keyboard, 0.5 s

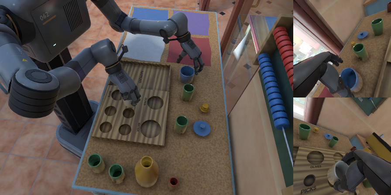R -70 707 517, 0 100 0, 66 0 -75, 55, tips 16 11 124, 27 84 125, 6 82 125, -14 43 56. L 209 738 727, -1 100 1, -79 -1 61, 96, tips 17 9 123, 29 -103 124, 6 -103 125, -13 -40 67. Base. Camera 836, 0 81 59, 100 0 0

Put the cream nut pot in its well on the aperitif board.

R> a57 f16 w63 e8 x14 L> x1
